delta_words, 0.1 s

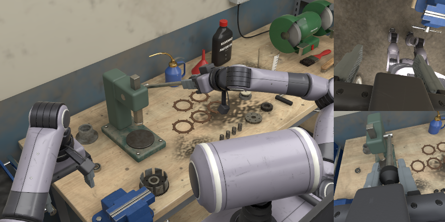R 55 678 1055, -57 47 67, 76 0 65, 32. L -235 673 606, 0 100 0, 76 0 65, 94. Camera 1049, -2 60 80, 100 3 0

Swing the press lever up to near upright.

R left 22 up 42 away 30 tipaway 3 tipleft 2 close 14 L left 1 down 1 away 2 tipaway 0
